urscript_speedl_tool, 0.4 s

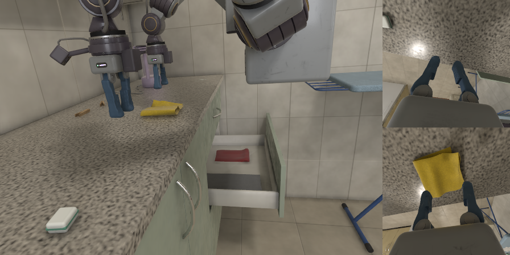R -111 120 818, 0 100 1, 20 -1 98, 60. L -135 100 433, 0 100 0, 21 0 98, 25. Base. Camera 1115, -3 33 94, 100 9 0

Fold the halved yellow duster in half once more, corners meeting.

speedl(in_tool([-0.044, 0.143, 0.078, -0.10, 0.00, 0.00]), a=5) # right
rq_move(42) # right
speedl(in_tool([0.000, 0.000, 0.000, 0.00, 0.00, 0.00]), a=5) # left
rq_move(166) # left
set_base([0.000, 0.000, 0.000])
